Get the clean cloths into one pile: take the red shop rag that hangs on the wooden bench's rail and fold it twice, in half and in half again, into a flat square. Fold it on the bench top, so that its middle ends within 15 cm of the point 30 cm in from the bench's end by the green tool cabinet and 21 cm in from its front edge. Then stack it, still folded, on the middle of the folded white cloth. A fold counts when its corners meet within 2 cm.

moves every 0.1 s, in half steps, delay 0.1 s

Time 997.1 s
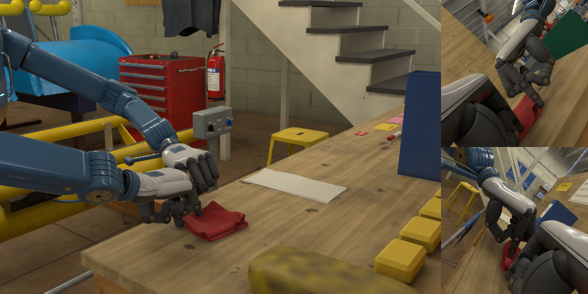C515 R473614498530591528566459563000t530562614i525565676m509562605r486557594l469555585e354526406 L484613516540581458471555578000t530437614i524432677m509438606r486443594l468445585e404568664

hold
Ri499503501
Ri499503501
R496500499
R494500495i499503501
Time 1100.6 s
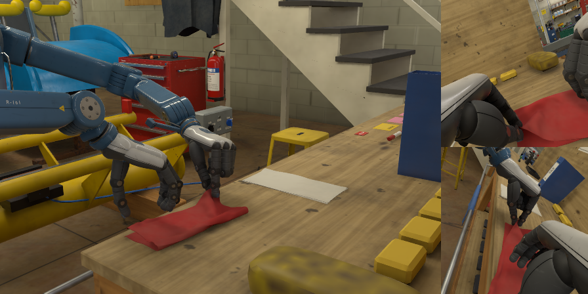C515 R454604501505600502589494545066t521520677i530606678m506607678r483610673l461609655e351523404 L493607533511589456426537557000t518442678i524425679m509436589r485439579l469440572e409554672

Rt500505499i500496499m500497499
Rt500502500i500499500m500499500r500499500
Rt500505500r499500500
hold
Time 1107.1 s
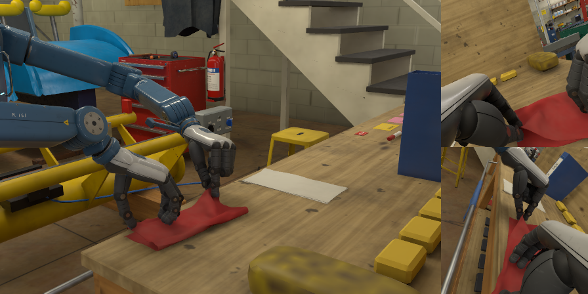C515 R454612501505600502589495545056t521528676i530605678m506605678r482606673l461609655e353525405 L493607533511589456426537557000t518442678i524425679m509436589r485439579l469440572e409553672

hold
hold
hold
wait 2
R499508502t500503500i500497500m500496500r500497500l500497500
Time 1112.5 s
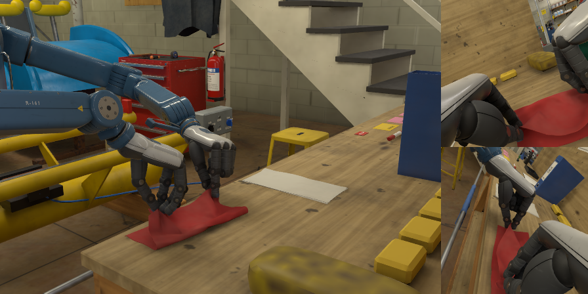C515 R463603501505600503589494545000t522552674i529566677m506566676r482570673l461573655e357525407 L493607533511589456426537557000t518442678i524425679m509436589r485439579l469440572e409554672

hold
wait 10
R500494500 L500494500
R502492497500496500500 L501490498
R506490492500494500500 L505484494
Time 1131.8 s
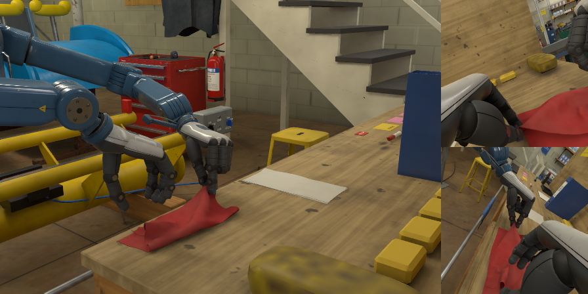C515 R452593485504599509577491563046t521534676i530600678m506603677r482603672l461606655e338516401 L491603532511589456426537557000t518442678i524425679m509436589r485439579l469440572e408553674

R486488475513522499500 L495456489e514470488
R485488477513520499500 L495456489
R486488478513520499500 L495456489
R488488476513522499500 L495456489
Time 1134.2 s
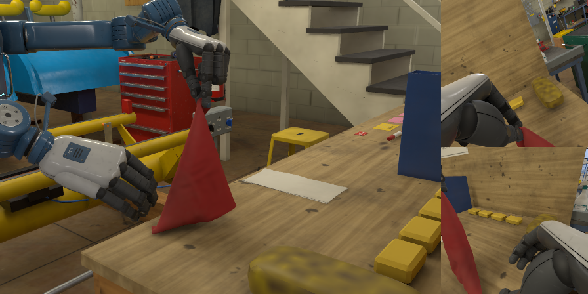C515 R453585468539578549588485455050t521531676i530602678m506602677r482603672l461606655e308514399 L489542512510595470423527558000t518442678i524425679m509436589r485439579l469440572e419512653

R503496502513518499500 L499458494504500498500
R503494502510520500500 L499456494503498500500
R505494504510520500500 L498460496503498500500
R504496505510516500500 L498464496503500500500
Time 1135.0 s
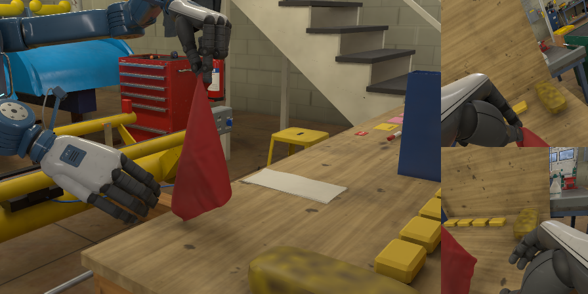C515 R456583469551571549574493434050t521531676i530602678m506602677r482603672l461606655e312517399 L489528510511596474423525558000t518442678i524425679m509436589r485439579l469440572e419501646

hold
hold
hold
hold
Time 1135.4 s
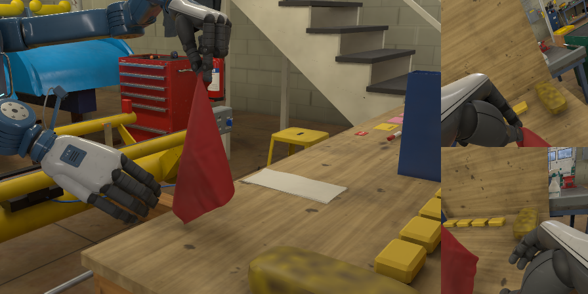C515 R456583469551570550574494433050t521531676i530602678m506602677r482603672l461606655e312517399 L489528510511596474423525558000t518442678i524425679m509436589r485439579l469440572e419500646

hold
hold
hold
hold
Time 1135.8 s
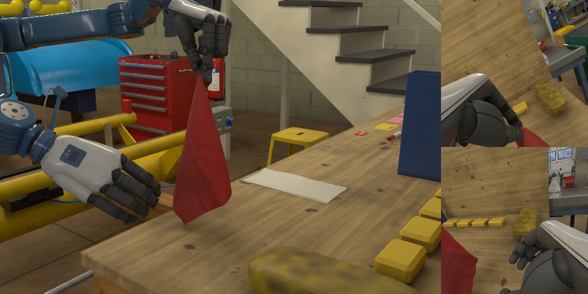C515 R456583469551570550574494433050t521531676i530602678m506602677r482603672l461606655e312517399 L489528510511596474423525558000t518442678i524425679m509436589r485439579l469440572e419500646

hold
hold
hold
hold
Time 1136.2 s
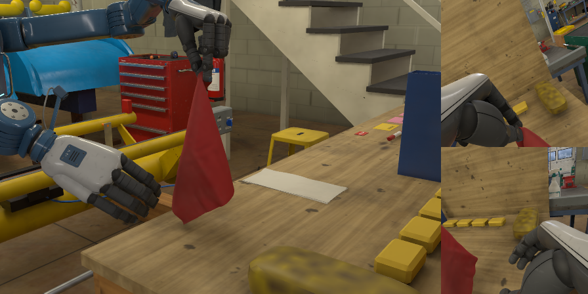C515 R456583469551570550574494433050t521531676i530602678m506602677r482603672l461606655e312517399 L489528510511596474423525558000t518442678i524425679m509436589r485439579l469440572e419500646

hold
hold
hold
hold
hold
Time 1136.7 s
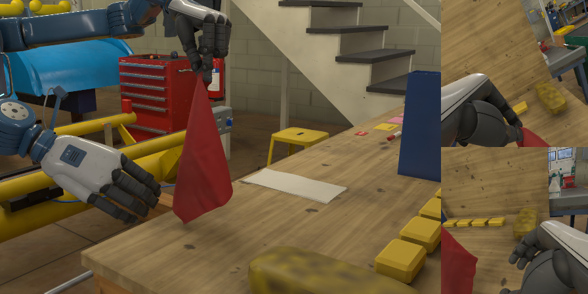C515 R456583469551570550574494433050t521531676i530602678m506602677r482603672l461606655e312517399 L489528510511596474423525558000t518442678i524425679m509436589r485439579l469440572e419500646

hold
hold
hold
hold
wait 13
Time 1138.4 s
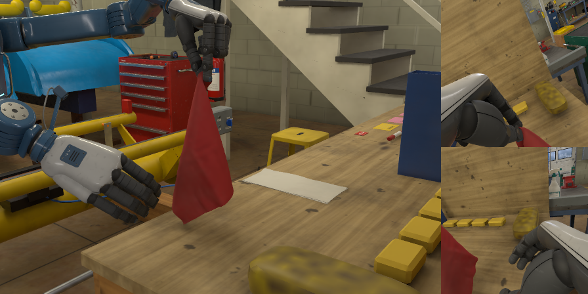C515 R456583469551570550574494433050t521531676i530602678m506602677r482603672l461606655e312517399 L489528510511596474423525558000t518442678i524425679m509436589r485439579l469440572e419500646

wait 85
L496496502499496502500
L496496502500494503500
L496496502500492500500
L497496500500488500500
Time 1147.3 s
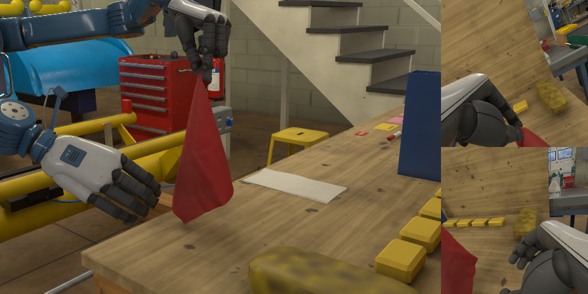C515 R456583469551570550574494433050t521531676i530602678m506602677r482603672l461606655e312517399 L489528510511596474421524556000t518442678i524425679m509436589r485439579l469440572e419500645

L494498501500482503500
L493496500500480503500e498484479
Re504504501 L494496498499476502500e494466481
L496494499499472502500e491450474
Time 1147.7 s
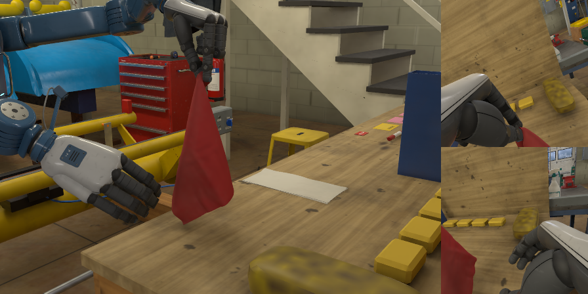C515 R456583469551570550574494433050t521531676i530602678m506602677r482603672l461606655e312517399 L489528509513596475413523544000t518442678i524425679m509436589r485439579l469440572e419498644

L496496499499468504500
L494496498499466504500e493476458
L494498498499466504500
L496498499499466504500
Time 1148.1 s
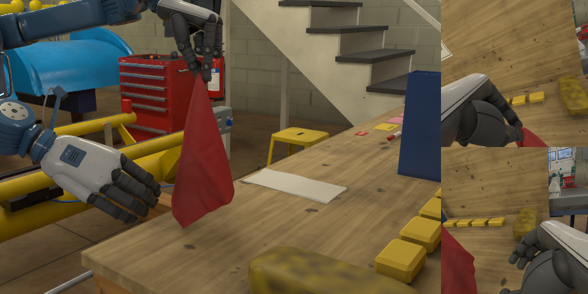C515 R456583469551570550574494433050t521531676i530602678m506602677r482603672l461606655e312518399 L489527508516596476405521521000t518442678i524425679m509436589r485439579l469440572e417489639

L494496498502466504500
L494496498502464504500e488482437
L492496494501464506500
L494496495501464506500
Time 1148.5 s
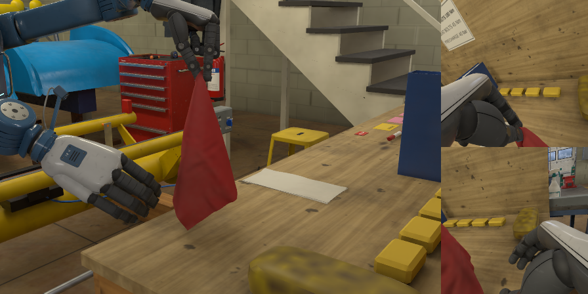C515 R456583469551570550574494433050t521531676i530602678m506602677r482603672l461606655e312518399 L488527508518596479402518495000t518442678i524425679m509436589r485439579l469440572e416486630

L494496498499466504500
L494498498500466503500
L494498498502468504500e482494433
L494498498501470506500
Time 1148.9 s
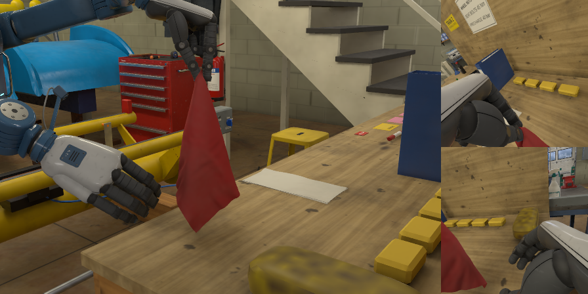C515 R456583469551570550574494433050t521531676i530602678m506602677r482603672l461606655e312518399 L488527507520597483406514470000t518442678i524425679m509436589r485439579l469440572e414484619

L496496499500474503500
L496498499500478503500
L496498499500482503500
L497498500502486501500
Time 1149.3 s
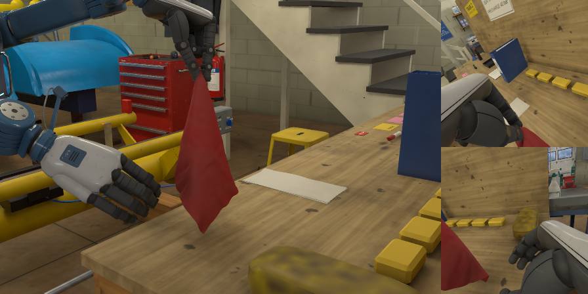C515 R456583469551570550574494433050t521531676i530602678m506602677r482603672l461606655e312518399 L488527507520597486413511452000t518442678i524425679m509436589r485439579l469440572e411483609

L494496501502490501500
L496496502500494500500
hold
hold
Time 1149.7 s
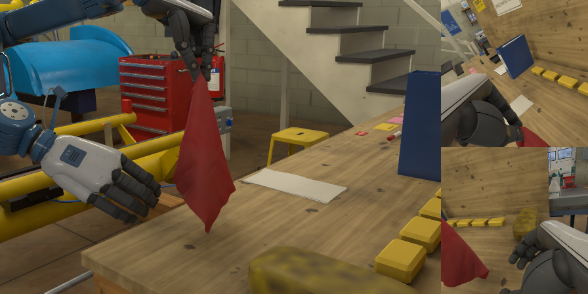C515 R456583469551570550574494433050t521531676i530602678m506602677r482603672l461606655e312518399 L487527506520597487416510447000t518442678i524425679m509436589r485439579l469440572e410483605

hold
hold
L496498502500498500500
hold
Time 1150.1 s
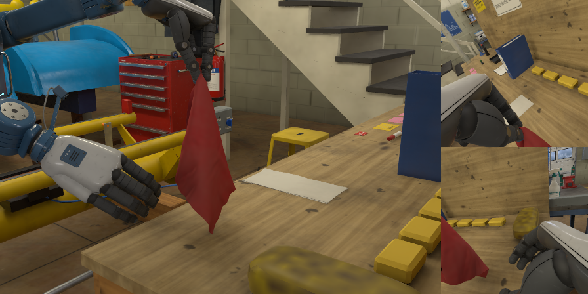C515 R456583469551570550574494433050t521531676i530602678m506602677r482603672l461606655e312518399 L488527506520597488416511447000t518442678i524425679m509436589r485439579l469440572e410483605

hold
hold
hold
hold
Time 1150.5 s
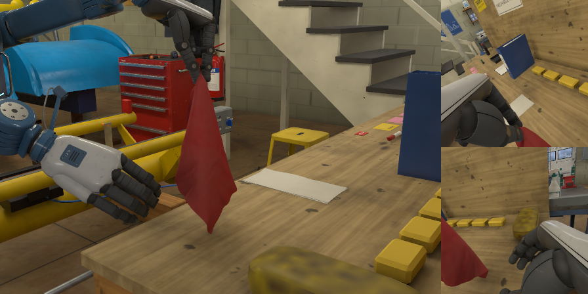C515 R456583469551570550574494433050t521531676i530602678m506602677r482603672l461606655e312518399 L487527506520597488416510446000t518442678i524425679m509436589r485439579l469440572e409483604

hold
hold
hold
hold
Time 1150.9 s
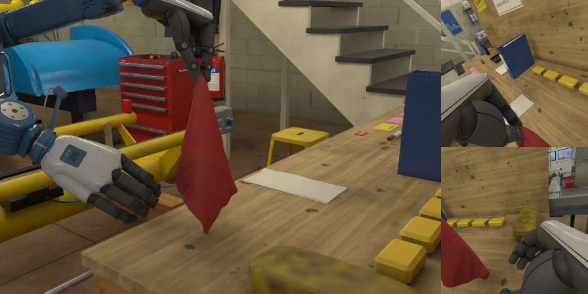C515 R456583469551570550574494433050t521531676i530602678m506602677r482603672l461606655e312518399 L487527506520597488416510446000t518442678i524425679m509436589r485439579l469440572e409483604

hold
hold
hold
hold
hold
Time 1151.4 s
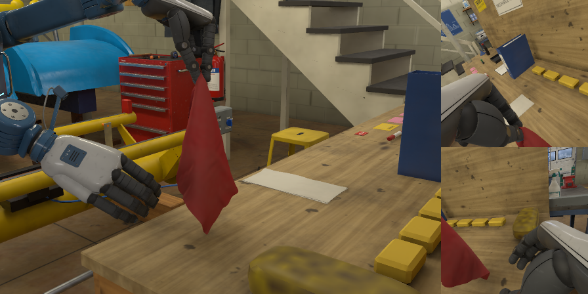C515 R456583469551570550574494433050t521531676i530602678m506602677r482603672l461606655e312518399 L487527506520597488416510446000t518442678i524425679m509436589r485439579l469440572e409483604

hold
hold
hold
hold
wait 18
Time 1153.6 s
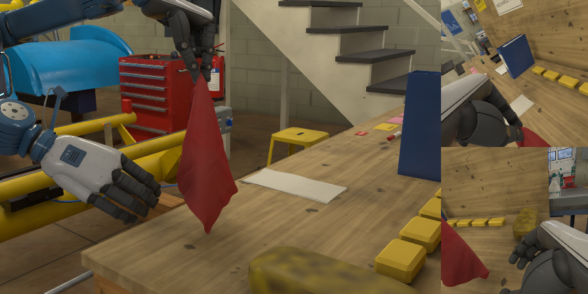C515 R456583469551570550574494433050t521531676i530602678m506602677r482603672l461606655e312518399 L487527506520597488416510446000t518442678i524425679m509436589r485439579l469440572e409483604

hold
hold
hold
hold
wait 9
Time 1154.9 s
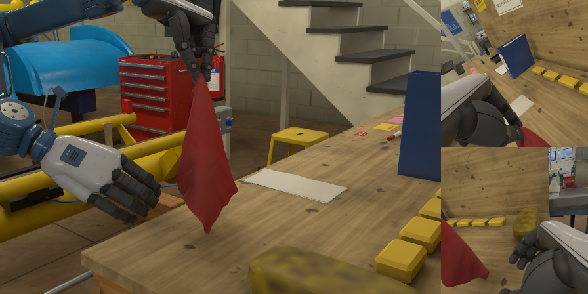C515 R456583469551570550574494433050t521531676i530602678m506602677r482603672l461606655e312518399 L487527506520597488416510446000t518442678i524425679m509436589r485439579l469440572e409483604

hold
hold
hold
hold
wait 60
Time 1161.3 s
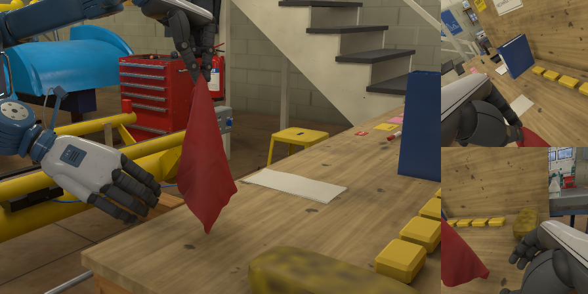C515 R456583469551570550574494433050t521531676i530602678m506602677r482603672l461606655e312518399 L487527506520597488416510446000t518442678i524425679m509436589r485439579l469440572e409483604

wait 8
R493496510497502500500
R489496519492506501500
R483494530482510504500
R481492540478514506500
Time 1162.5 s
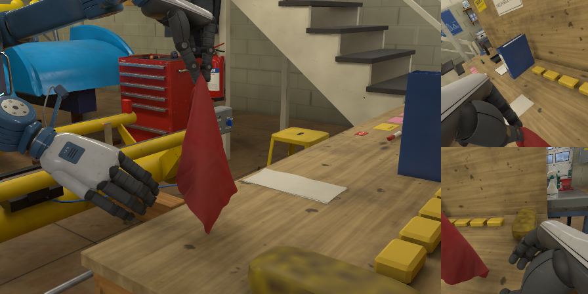C515 R455583471552573545572491431050t521531676i530602678m506602677r482603672l461606655e313518399 L487527506520597488416511446000t518442678i524425679m509436589r485439579l469440572e409483604

R482492549474516509500
R485494551471518509500
R500494552471518509500
R511496553471516509500
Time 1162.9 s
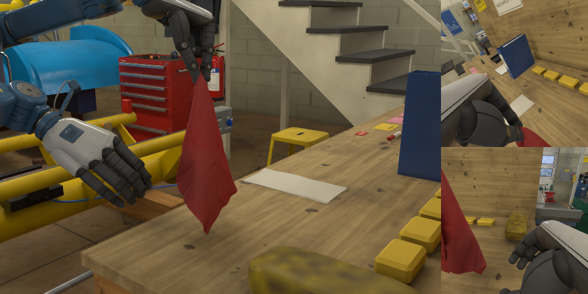C515 R451582479553582523563481425050t521531676i530602678m506602677r482603672l461606655e330517400 L487527506520597488416510446000t518442678i524425679m509436589r485439579l469440572e409483604

R507498555470516511500
R497500559473516510500
R490500562473516510500
R486502561471518509500
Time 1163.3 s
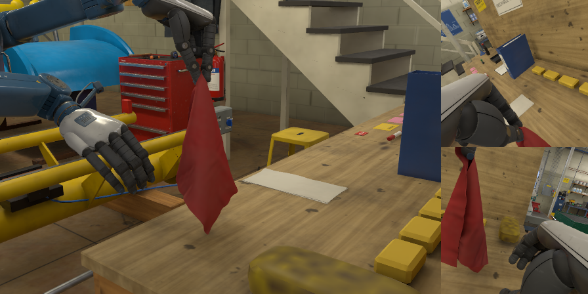C515 R452582489549587500555469422050t521531676i530602678m506602677r482603672l461606655e363516409 L488527506520597488416510446000t518443678i524425679m509436589r485439579l469440572e409483604

R489504553477514508500e632482580
R495506541485506507500e597442570 Le497506490
R502498521489506505500e571414559
R502494511489508505500e559414555
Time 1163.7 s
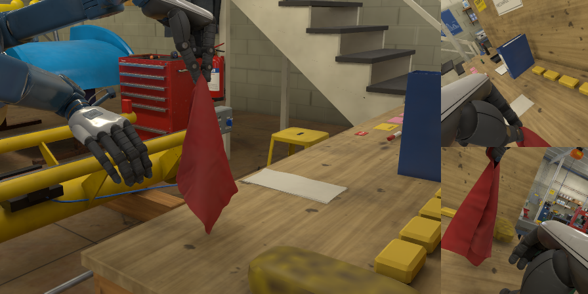C515 R450584498546588485550460423050t521531676i530602678m506602677r482603672l461606655e390511425 L488527506520597488416510446000t518443678i524425679m509436589r485439579l469440572e409483604

R502496511489506505500e551432556
R501498516489506505500e548446557
R503498517489506505500e548450564
R503496520489506505500e545450564
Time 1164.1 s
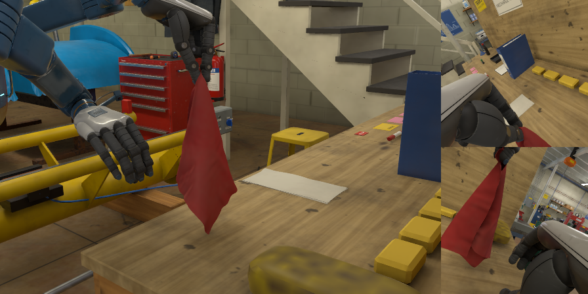C515 R451583500543587477547456424050t521531676i530602678m506602677r482603672l461606655e401496438 L487527506520597488416510446000t518443678i524425679m509436589r485439579l469440572e409483604

R503496517492506504500e534464552
Re516484526
hold
R497498500499500502500
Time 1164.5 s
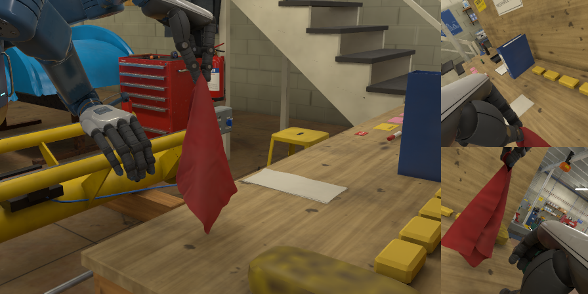C515 R452583502541587472545454424050t521531676i530602678m506602677r482603672l461606655e408489448 L488527506520597488416510446000t518443678i524425679m509436589r485439579l469440572e409483604

hold
hold
hold
hold
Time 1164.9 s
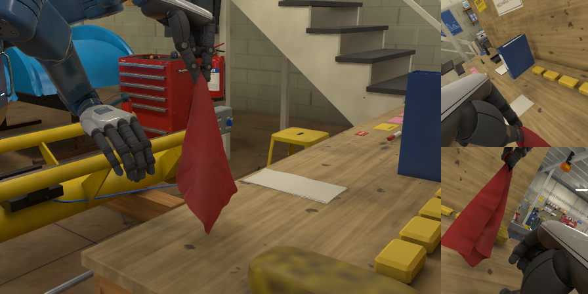C515 R452583502541587471546454424050t521531676i530602678m506602677r482603672l461606655e408488448 L487527506520597488416511446000t518443678i524425679m509436589r485439579l469440572e409483604

hold
hold
hold
hold
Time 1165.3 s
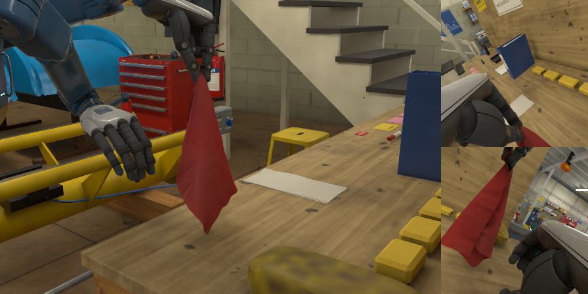C515 R452583502541587471546454424050t521531676i530602678m506602677r482603672l461606655e408488448 L487527506520597488416510446000t518443678i524425679m509436589r485439579l469440572e409483604

hold
hold
hold
hold
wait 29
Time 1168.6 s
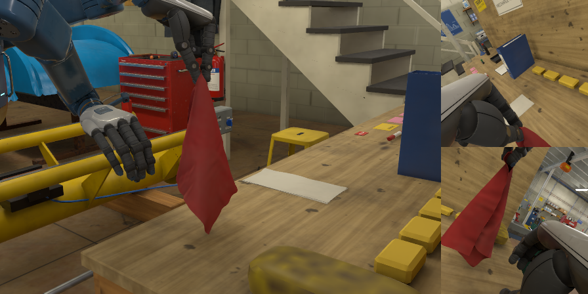C515 R452583502541587471546454424050t521531676i530602678m506602677r482603672l461606655e408488448 L487527506520597488416510446000t518443678i524425679m509436589r485439579l469440572e409483604

hold
hold
hold
hold
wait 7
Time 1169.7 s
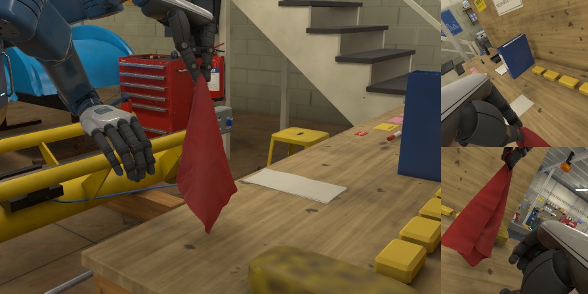C515 R452583502541587471546454424050t521531676i530602678m506602677r482603672l461606655e408488448 L487527506520597488416510446000t518443678i524425679m509436589r485439579l469440572e409483604

hold
hold
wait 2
R496496499500498500500 L499496504500502500500
R494492495500496500500 L501494506501506498500
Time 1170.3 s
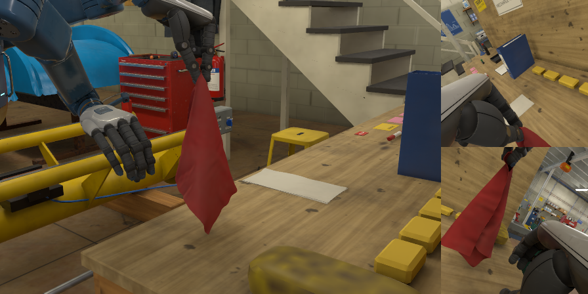C515 R452583502541587472546454424050t521531676i530602678m506602677r482603672l461606655e408488448 L487527506520597488416510446000t518443678i524425679m509436589r485439579l469440572e409483604

R494490491499492502500 L503492510501508496500
R492488487499490502500 L505492511501510496500
R490486483499488502500 L508490513502512497500
R491484479498486503500e452502443 L513490517504514495500
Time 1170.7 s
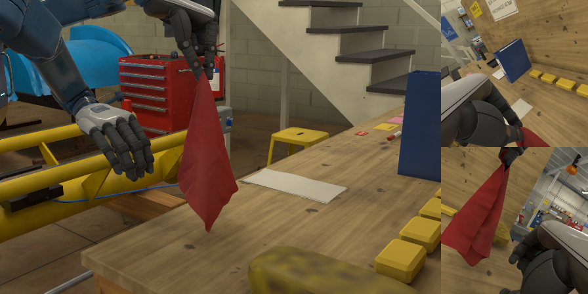C515 R451582499541587474551454428050t521531676i530602678m506602677r482603672l461606655e404487444 L489526508521597488413513452000t518443678i524425679m509436589r485439579l469440572e410483607

R496480475498482503500e435516429 L517488517502518494500
R502480470499480504500e419524417 L519486518503522492500e509496536
R514476463499476504500e401532409 L521484522504524491500e508494540
R521474461499474504500e384542404 L521484525504526491500
